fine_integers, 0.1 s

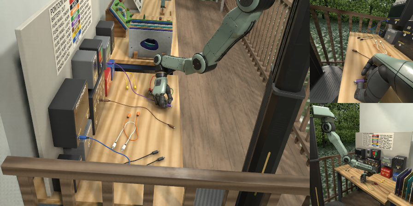R 407 -170 8, -43 6 -90, 19 98 -2, 11, tips 22 35 128, 23 78 131, 8 52 89, -13 48 82. Base. Camera 130 1264 964, 20 -82 -54, -96 -28 6
40662,-17016,810,-2698,-26808,-284,1125,2228,3478,12842,2319,7814,13064,758,5212,8919,-1343,4824,8161,0,0,0

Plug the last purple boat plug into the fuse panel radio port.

40340,-17002,1756,-2648,-27528,647,1138,2267,3427,12874,2316,7776,13074,749,5241,8902,-1344,4833,8197,0,0,-3
